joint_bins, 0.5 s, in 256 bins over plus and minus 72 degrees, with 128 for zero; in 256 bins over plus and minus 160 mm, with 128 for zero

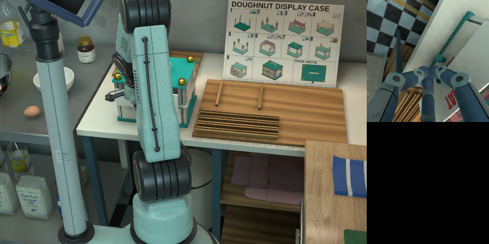R joints -25 11 126 -30 23 53, 405 156 116, 31 -1 -95, 95 -3 31, 0, tips 0 -6 147, 6 4 147, -6 4 147. Torso joints 280. Base. Camera -861 -224 1088, 77 15 -61, 17 -98 -3

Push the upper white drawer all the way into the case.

129 129 126 129 128 126 0 128 128 128 128 128 128 128 128 128 128 128 128 128
